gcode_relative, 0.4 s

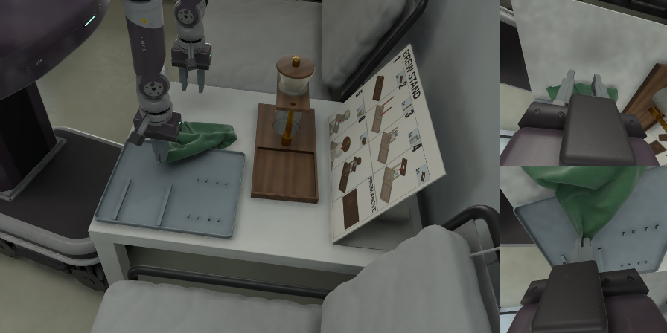R 345 -15 59, 0 0 -100, 98 18 0, 2. L 316 228 82, 0 0 -100, 97 24 0, 35. Base. Camera 742 -652 844, -18 65 -74, 94 34 6

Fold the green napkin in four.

T1 G91 G1 X1.7 Y-12.3 Z-1.1 A0.0 B-0.1 C2.5 S0.0
T2 G91 G1 X0.6 Y-9.2 Z-1.1
